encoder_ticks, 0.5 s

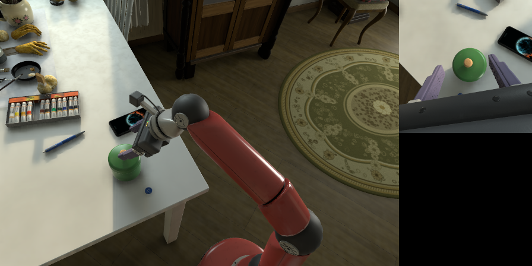R joints -23 3 2 69 17 72 154, 490 274 162, 40 50 -77, 78 -63 0, 76. Torso joints 130. Camera 111 359 765, 45 -36 -82, -47 -88 13
1784,2085,2074,2829,2241,2868,3805,76,130

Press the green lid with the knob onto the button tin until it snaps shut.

1791,2083,2070,2780,2245,2920,3810,80,130
